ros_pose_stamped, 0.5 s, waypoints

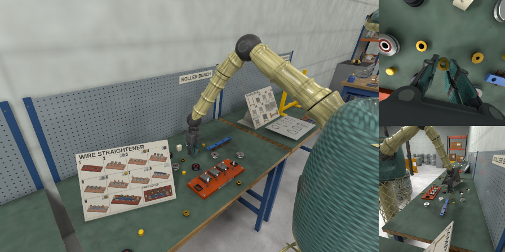R 759 -362 57, 1 0 -100, -35 -94 0, 25. Base. Camera 290 603 808, 41 -79 -46, -88 -47 2
pose: {position: {x: 0.7590, y: -0.3621, z: 0.0568}, orientation: {x: 0.984, y: -0.176, z: 0.004, w: 0.001}}
gripper: {position: 0.0245}
base: {forward: 0.0000, left: 0.0000, turn_left: 0.000}

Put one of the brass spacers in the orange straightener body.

pose: {position: {x: 0.6808, y: -0.3142, z: 0.1132}, orientation: {x: 0.984, y: -0.176, z: 0.002, w: 0.003}}
gripper: {position: 0.0156}
